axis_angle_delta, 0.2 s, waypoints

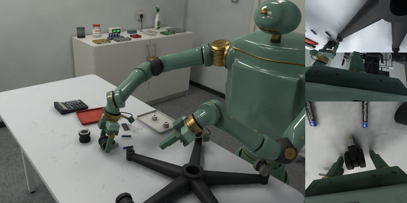R 644 -411 20, 24 -9 -97, 34 94 0, 78. L 588 -126 131, 53 -53 -67, 71 71 0, 0. Base. Camera 1234 456 698, -64 -64 -42, -72 70 3

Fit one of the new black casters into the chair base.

right position: 0.0 -0.1 -0.1; rotation: -0.46 -0.88 -0.13 0.2
left position: 0.0 0.0 0.0
